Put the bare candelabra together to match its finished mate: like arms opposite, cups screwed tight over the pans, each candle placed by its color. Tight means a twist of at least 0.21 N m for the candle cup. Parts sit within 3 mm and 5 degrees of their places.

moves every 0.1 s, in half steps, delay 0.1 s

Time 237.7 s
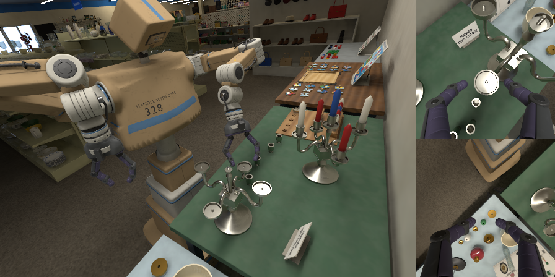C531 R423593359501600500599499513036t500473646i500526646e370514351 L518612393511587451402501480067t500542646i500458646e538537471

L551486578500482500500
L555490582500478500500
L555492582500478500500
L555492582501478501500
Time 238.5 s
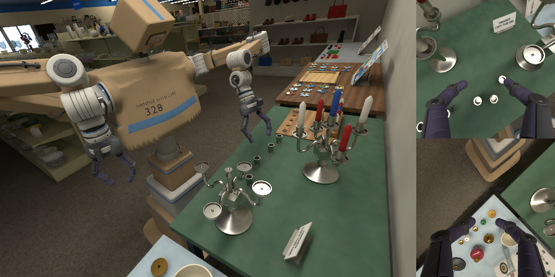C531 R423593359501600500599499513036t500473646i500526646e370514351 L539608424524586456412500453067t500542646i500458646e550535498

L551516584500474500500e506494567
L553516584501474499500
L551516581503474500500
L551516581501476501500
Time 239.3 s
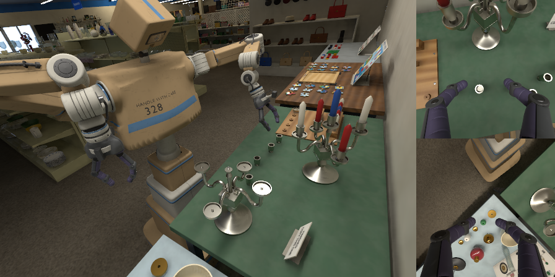C531 R423593359501600500599499513036t500473646i500526646e370513351 L561616458538587467435500424067t500542646i500458646e551541529

L551514581500474500500
L552512582500476500500
L549512582500478497500
L549512582500480497500
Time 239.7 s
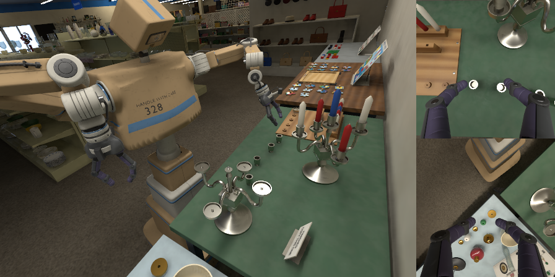C531 R423593359501600500599499513036t500473646i500526646e370513351 L572620475543587475449500414067t500542646i500458646e547546544

L551512581500480500500
L552510582500480500500
L552510582501482499500
L551510581501482499500
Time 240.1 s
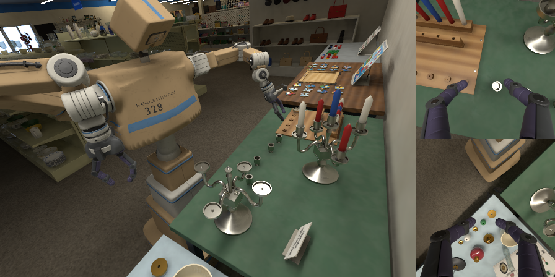C531 R423593359501600500599499513036t500473646i500526646e370513351 L583623492546587481462500407067t500542646i500458646e540551557

L552510582500480500500
L549510579499482499500
L549510579500482497500
L549512582500482497500e486512515
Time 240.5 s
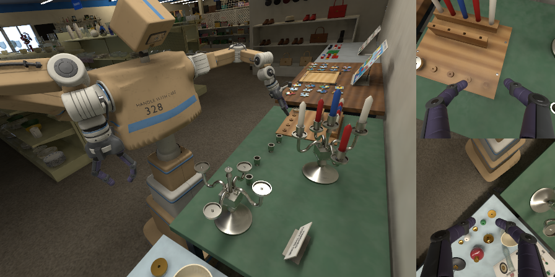C531 R424593359501600500599499513036t500473646i500526646e371513351 L594626509548587487475500403067t500542646i500458646e534553564

L551512581501482499500e491512508
L551512584501480499500
L552506579500480497500
L551510581500482500500
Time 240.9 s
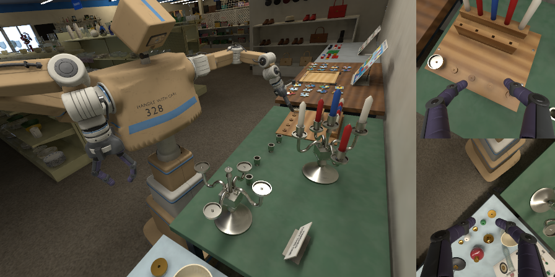C531 R424593359501600500599499513036t500473646i500526646e370514352 L606629526549587494488500401067t500542646i500458646e531555566

L549510579500482500500
L548510578500482497500
L548510578500480497500
L548512575501482499500e532492464
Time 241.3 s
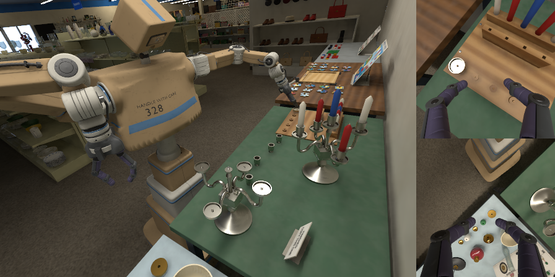C531 R424593359501600500599499513036t500473646i500526646e370514352 L617632544550587500501499400067t500542646i500458646e533555564

L548516575501482499500e539494454
L541526560501488499500e538502450
L530542548501492499500
L524548535
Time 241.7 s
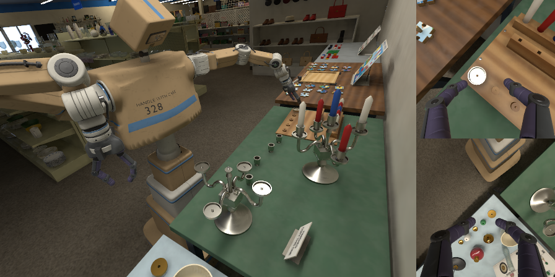C531 R424593359500600500599500513036t500473646i500526646e371513351 L627637559549587506512500401067t500542646i500458646e540555556

L517554528
L511550515
L504544507
L499534501
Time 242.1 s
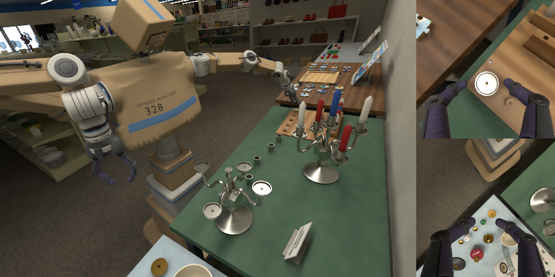C531 R424593359501600500599499513036t500473646i500526646e370514351 L631647566549587507514500401067t500542646i500458646e546564545

L496524498
L496514498
L497506500
hold
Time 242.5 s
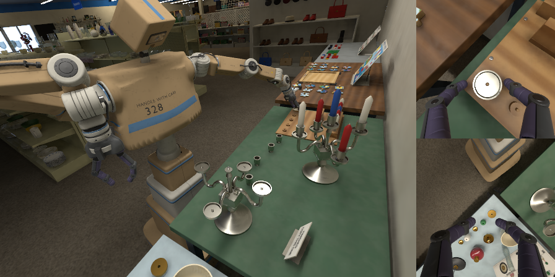C531 R424593359501600500599499513036t500473646i500526646e370514351 L631653566549587507514500401067t500542646i500458646e546572541

hold
L496496498
hold
hold
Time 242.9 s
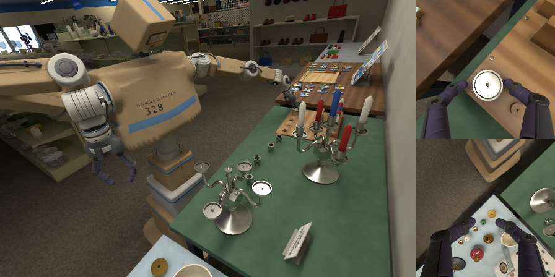C531 R424593359501600500599500513036t500473646i500526646e370514351 L632654566549587507514500401067t500542646i500458646e545574540

hold
hold
L495494497t500499500i500501500
L493494495t500496500i500506500
Lt500498500i500503500
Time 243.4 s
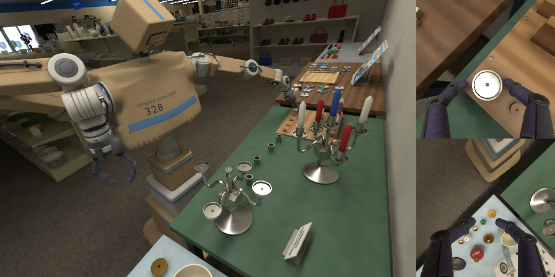C531 R424593359500600500599500513036t500473646i500526646e370514351 L632654565550587507514500401067t500542646i500458646e546573540

Lt500496500i500505500
Lt500500501i500500501
hold
Lt500501500
Li500499500
L496496498t500497499i500504499
Lt500494499i500509498
L497496497t500498500i500503500
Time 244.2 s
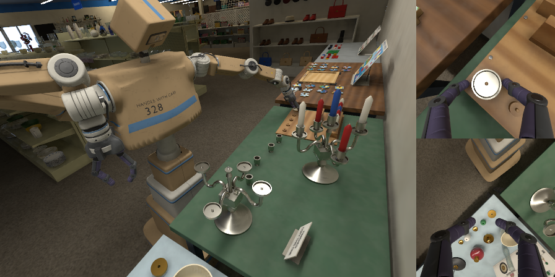C531 R424593359501600500599500513036t500473646i500526646e370514351 L631654565550587507514500401061t500539646i500462647e546571541

Lt500501500i500499500
Li500496501
hold
hold
hold
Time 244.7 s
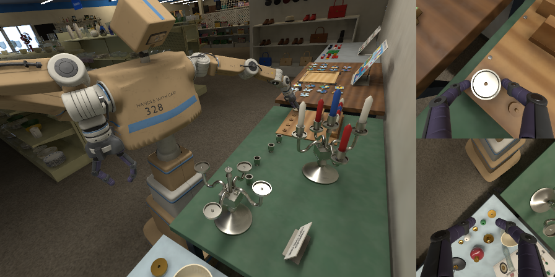C531 R424593359501600500599500513036t500473646i500526646e370514351 L631654565549587507514500401058t500538646i500463647e546572541

Lt500495500i500505500
hold
Li500505500
Lt500495500i500505500
Lt500498500i500503499
Lt500495499i500508498
Lt500492498i500513497
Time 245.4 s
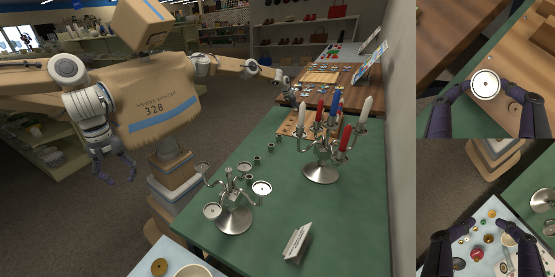C531 R424593359501600500599500513036t500473646i500526646e370514351 L631654565550587507514500401049t500533646i500467647e546572541

Li500514497
Lt500491498i500514497
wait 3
L494492500
L494488500
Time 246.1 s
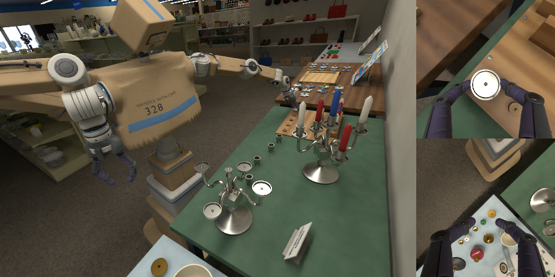C531 R424593359501600500599500513036t500473646i500526646e370514351 L631654565550587507514500401047t500532646i500468646e546572541

L496478498
L495468497
L492448494
L487434488
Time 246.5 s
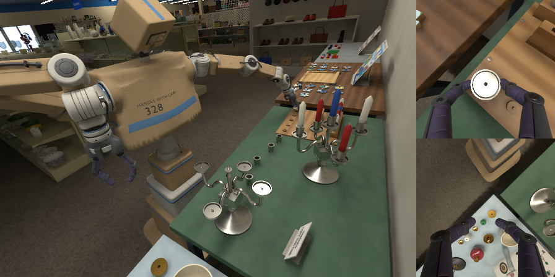C531 R424593359500600500599500513036t500473646i500526646e370514351 L631651565550586507514500401047t500532646i500468646e546567544

L477434472500504500500
L467442454500508500500
L457456437499514501500
L450464424499516501500
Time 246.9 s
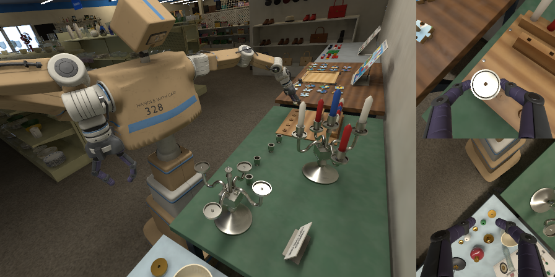C531 R423593359500600500599500513036t500473646i500526646e370514351 L628639559550586506511500401047t500532646i500468646e541555555

L448470421500518500500
L448472418500518500500
L446472419499518501500
L445470418499518501500
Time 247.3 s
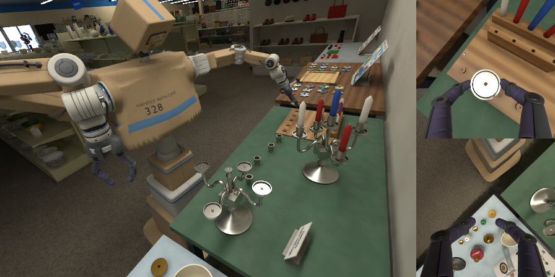C531 R423593359500600500599500513036t500473646i500526646e371514351 L617633543551586500499501400047t500532646i500468646e534555564

L445472418499518501500
L445472418499518501500
L446474419500518503500
L447472416500518503500
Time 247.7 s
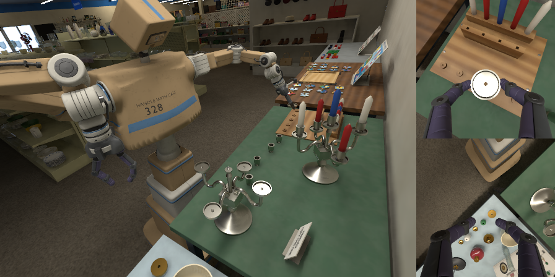C531 R423593359500600500599500513036t500473646i500526646e371514351 L607628526551586493487500401047t500532646i500468646e531554566

L447472416499518501500
L445472415499518501500
L445472415500518500500
L445472418501516501500
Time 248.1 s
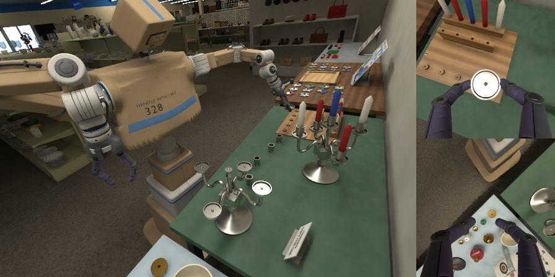C531 R424593359500600500599500513036t500473646i500526646e371514351 L596622509549586487474500403047t500532646i500468646e534553563

L445472418500516503500
Re500500500 L447474416500518503500e534478454
L448476418499518501500e534472448
L447472416500518500500
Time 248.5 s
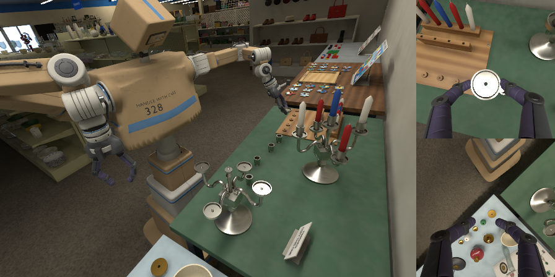C531 R424593359501600500599500513036t500473646i500526646e371513351 L585617492547586481463500407047t500532646i500469646e540550556

L445474418501518501500
L446472419500520500500
L446472419499522501500e522452432
L446470422499522501500e515444430
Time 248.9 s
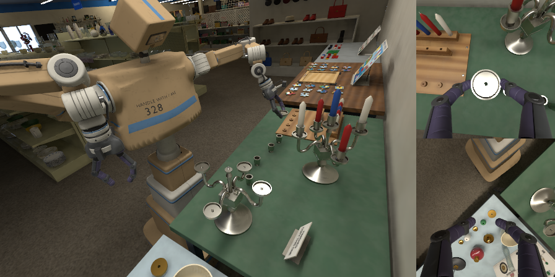C531 R423593359500600500599500513036t500473646i500526646e371513351 L575612475544586476451501413047t500532646i500469646e547544543

L448468421500522500500e513448427
L448472421501522501500e510462427
L448470418499524501500e503456425
L448470421499522501500e497452428
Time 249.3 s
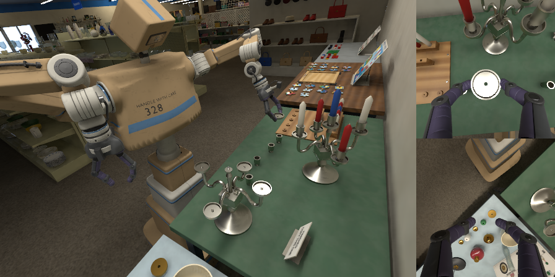C531 R423593359501600500599500513036t500473646i500526646e370514351 L564607458540586469438501422047t500532646i500469646e550533528

L448468423500522500500e493458429
L448470423500524500500e491470430
L449468422499524501500e489476434
L449470422499522501500e487478434
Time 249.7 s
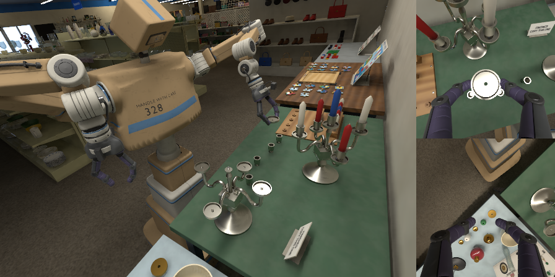C531 R423593359501600500599499513036t500473646i500526646e370513351 L552600439534587463424501435047t500532646i500469646e548523510

L449472422500522500500e482480435
L449470422500524500500e480482435
L448470423499522501500e478484439
L446472422497522500500
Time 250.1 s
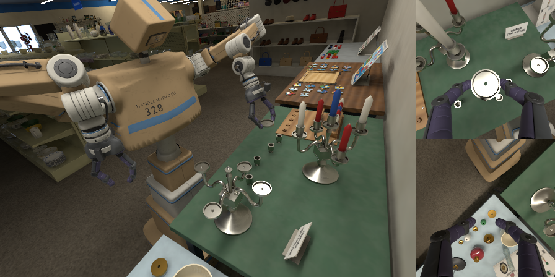C531 R423593359501600500599500513036t500473646i500526646e370514351 L543595424528587459416501446047t500532646i500469646e545520500

L449480428499520499500
L447484432499516501500
L448488436499514501500
L448492436499512501500
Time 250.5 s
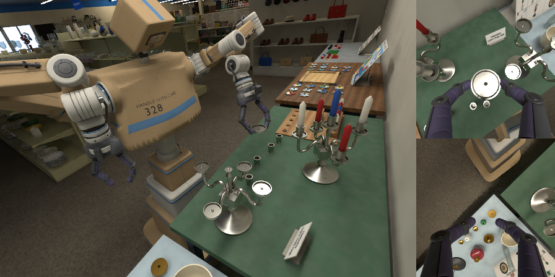C531 R423593359501600500599499513036t500473646i500526646e370514351 L532591408522587455409501458047t500532646i500469646e539517486

L448492436499512499500
L445492436499512499500
L447490438497512500500
L450492438499512501500
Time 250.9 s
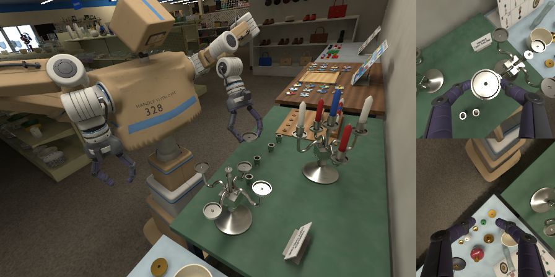C531 R423593359501600500599499513036t500473646i500526646e370514351 L521590394518587454406501466047t500532646i500469646e531517474

L450492438500512500500
L447492438499512499500
L448492439497512500500
L452496444497512500500
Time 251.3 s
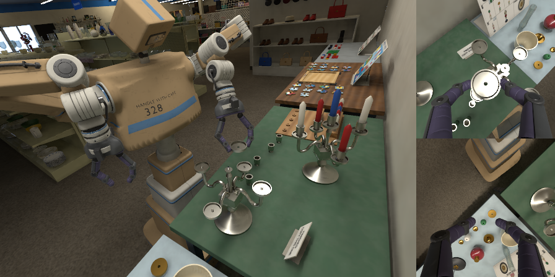C531 R423593359501600500599499513036t500473646i500526646e370513351 L510589380514587453403501474047t500532646i500469646e521518463

L464508457497508500500
L477520475497506500500
L491524490
L497524500
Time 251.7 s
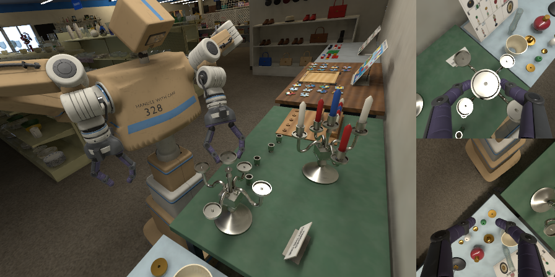C531 R423593358501600500599499513036t500473646i500526646e371513352 L502591370510587451402501481047t500532646i500469646e513521455

L498518504500500500500
L500510503
hold
hold
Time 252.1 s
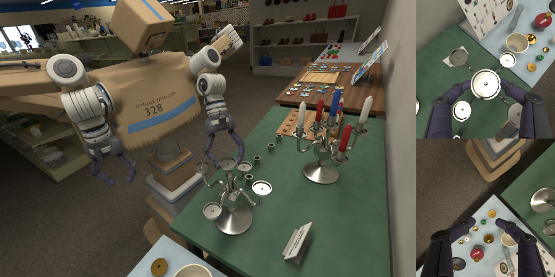C531 R423593359501600500599499513036t500473646i500526646e370513352 L502595369510587451402501481047t500532646i500469646e513524454

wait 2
L501498504
L501500504
hold
L498500504
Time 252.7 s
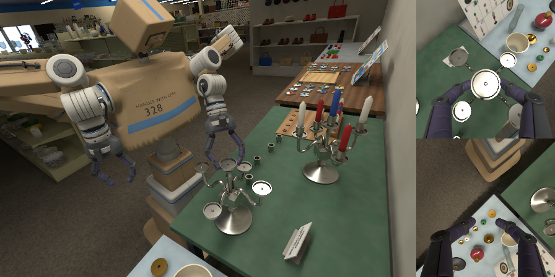C531 R423593359501600500599499513036t500473646i500526646e370513352 L502596369510587451402501481047t500532646i500469646e513524454

L498502504
hold
L501502504
hold
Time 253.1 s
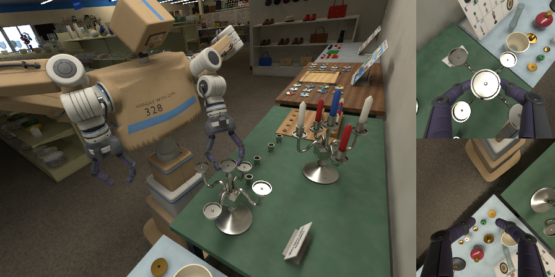C531 R423593359501600500599499513036t500473646i500526646e370513351 L502597369510587451402501481047t500532646i500469646e513524454

L501502504
L500504503
L500504503
L500504503
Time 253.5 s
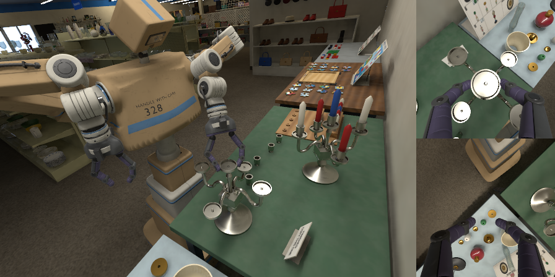C531 R423593359501600500599499513036t500473646i500526646e370513352 L502598369510587451402501481047t500532646i500469646e514525454

L498504504
L498504504
L500502503
L501502504
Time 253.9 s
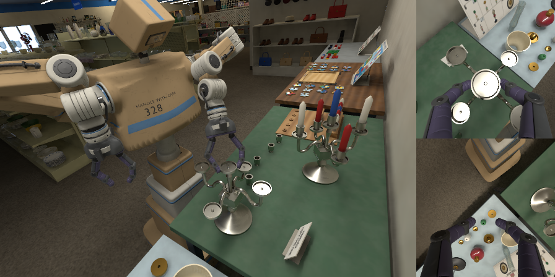C531 R423593359501600500599499513036t500473646i500526646e370513352 L502599369510587451402501481047t500532646i500469646e514526454

hold
L500500506
L500496503
L500496503
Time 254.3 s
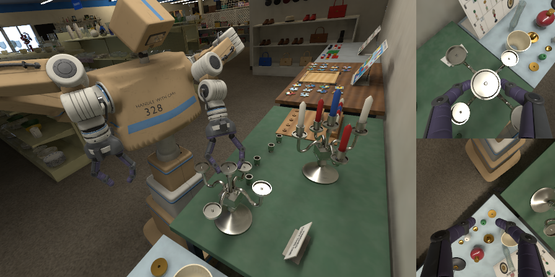C531 R423593359501600500599499513036t500473646i500526646e370513351 L502600369510587451402501481047t500532645i500469646e514526454

hold
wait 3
Lt500495499i500507499
Lt500499500i500501500
Lt500502500i500498500
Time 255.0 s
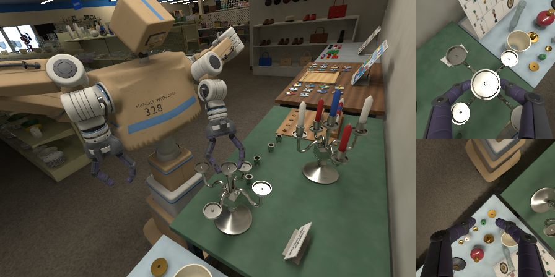C531 R423593359501600500599499513036t500473646i500526646e370513352 L502599369510587451402501481047t500532645i500468646e514526454

Lt500504500i500496500
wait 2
Li500498500
Lt500501500
Lt500506500i500494500
hold
Li500495500
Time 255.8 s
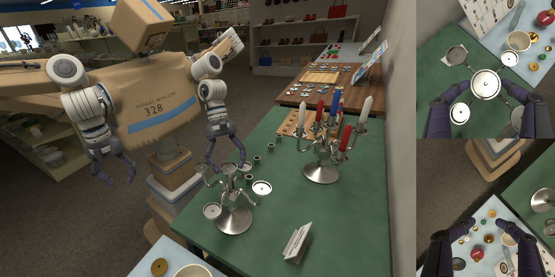C531 R423593359501600500599499513036t500473646i500526646e370513352 L502599369510587451402501481058t500538646i500463646e514526454

hold
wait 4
L498492504
L500484506
L500472506
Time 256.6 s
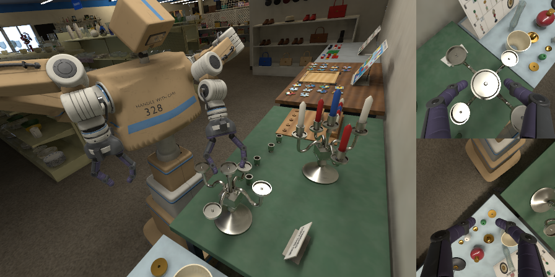C531 R423593359501600500599499513036t500473646i500526646e370513351 L502599369510587451402501481067t500542646i500458646e514526454

L501462507500498500500
L512462519501492501500
L525470540505486503500t500499500i500502500
L541482560508478503500i500501500
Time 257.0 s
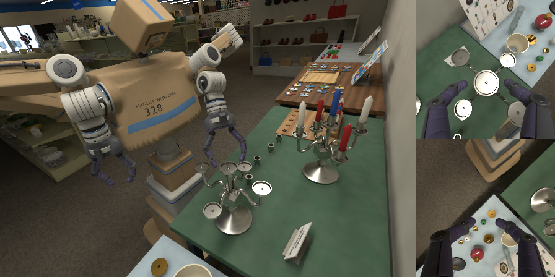C531 R423593359501600500599499513036t500473646i500526646e370513352 L503593371511587452402501479067t500542646i500458646e514522455

L551494575510472505500
L555500582511468506500t500495500i500506500
L553502584514468506500t500500501i500501500
L553500584514466506500t500496500i500506500e525480537
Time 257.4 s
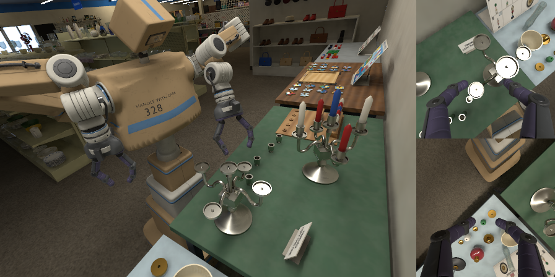C531 R423593359501600500599499513036t500473646i500526646e370513351 L512591384516590459408499462064t500541646i500460646e521519462

L552500582512468505500t500499500i500502500e522478537
L552502582512468505500t500499500i500500501e521478538
L549506579512466508500i500499500e519484536
L544512570509466508500e521494532
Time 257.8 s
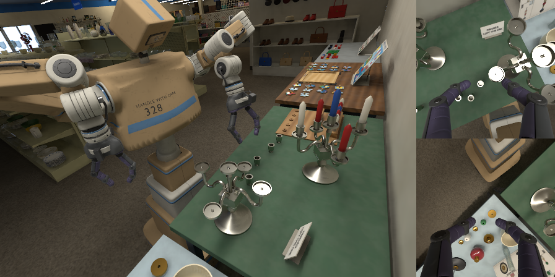C531 R423593359501600500599499513036t500473646i500526646e370513351 L524592401520594471419500442058t500538646i500464647e527515471

L540518563508464509500t500499500i500502500e523500528
L536522559505464509500i500501500e526506525
L535524557504464510500e528512528
L532526557504464510500t500499500
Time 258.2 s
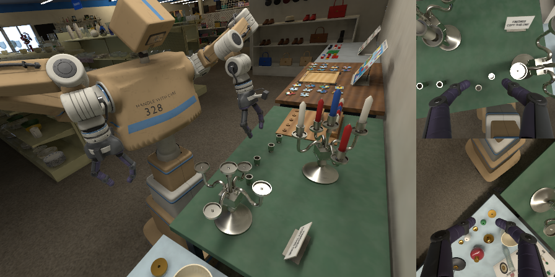C531 R423593359501600500599499513036t500473646i500526646e370513351 L532596414520596481436498423058t500538646i500464647e532514478

L532526557504464510500i500501500
L531524556504466510500t500499500e521508529
L532524554504466510500e518504529
L534524556504464510500t500496499i500506499e521510532
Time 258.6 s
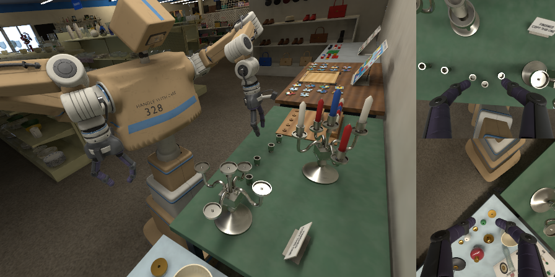C531 R423593359501600500599499513036t500473646i500526646e370514351 L539602426517598488458496409057t500537646i500464647e538517485

L534526556504464510500t500499500i500501500
L532526557504464510500t500496500i500506499
L534524556504464510500t500500501i500499500
L534524556502464509500
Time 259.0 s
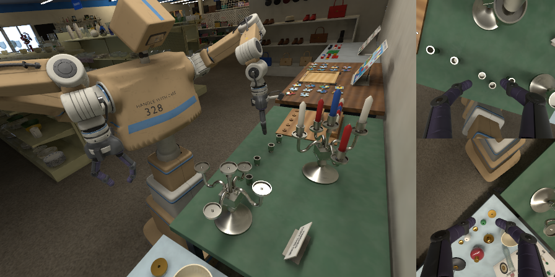C531 R423593359501600500599499513036t500473646i500526646e370514351 L546607437512599494483496402051t500535646i500467646e543520492

L534526556502464509500t500501500
L534524556504466510500t500499500
L534526556504466510500i500501500
L532526554502464509500i500500501
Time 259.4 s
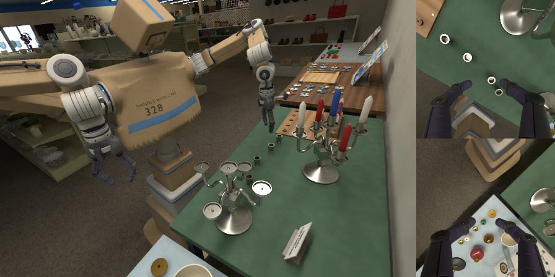C531 R423593359501600500599499513036t500473646i500526646e370514351 L553613448505600498509498400051t500535646i500467646e547525501

L534528556501462507500
L537530556500464503500
L538532557500464500500
L538532557500464500500
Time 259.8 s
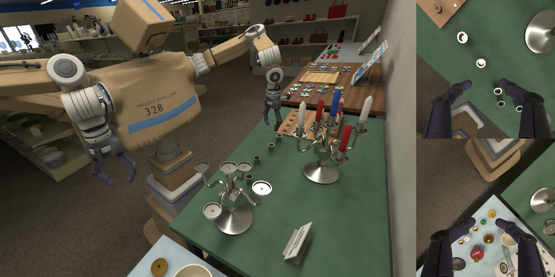C531 R423593359501600500599499513036t500473646i500526646e370514351 L561620460500600500535500406050t500534646i500467647e550530509

L538534557500464500500e505520536
L538534557500464500500
L539532559499462499500
L535534557500464497500
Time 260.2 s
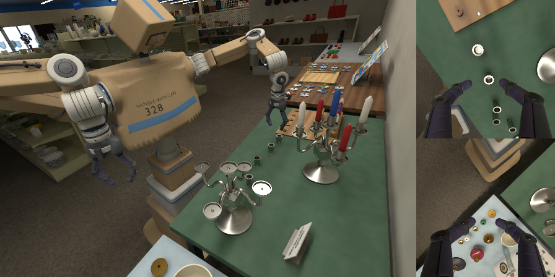C531 R423593359501600500599499513036t500473646i500526646e370514351 L569627471500600500558500419050t500534646i500467647e552535518

L534536553501466499500
L526540538500470500500
L516542524500476500500e505536509
L506540513500482497500
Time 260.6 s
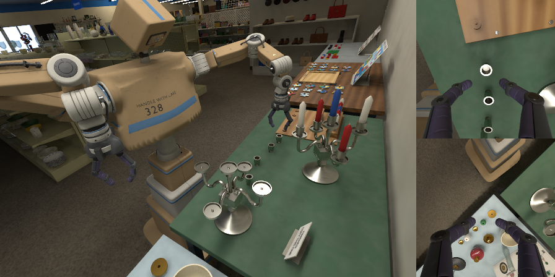C531 R423593359501600500599499513036t500473646i500526646e370514351 L576635482500600500576500435050t500534646i500467647e552541524

L500534506500488497500
L497524503499492499500
L496512498
L497504500500498500500
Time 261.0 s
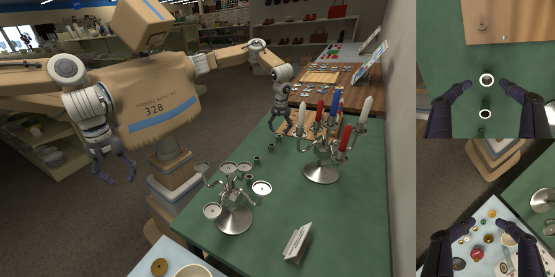C531 R423593359501600500599499513036t500473646i500526646e370513351 L577643484500600500582500443050t500534646i500467647e553547524

hold
hold
L497496500
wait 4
L496496498
hold
